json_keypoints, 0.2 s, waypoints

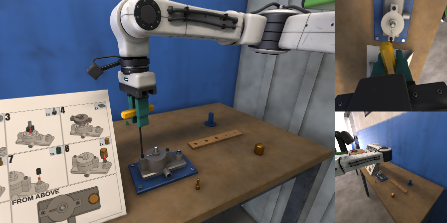R 748 313 188, 0 0 -100, -93 -37 0, 20. Base. Camera 356 364 364, 88 -29 -37, -31 -95 -2
{"arm": {"points": [748.1, 313.7, 308.4, 766.4, 320.7, 188.4, 729.5, 306.0, 188.5]}, "base": [0.0, 0.0, 0.000]}

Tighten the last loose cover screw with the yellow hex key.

{"arm": {"points": [748.2, 313.7, 314.4, 757.2, 317.2, 194.4, 738.7, 309.4, 194.4]}, "base": [0.1, 0.1, 0.000]}
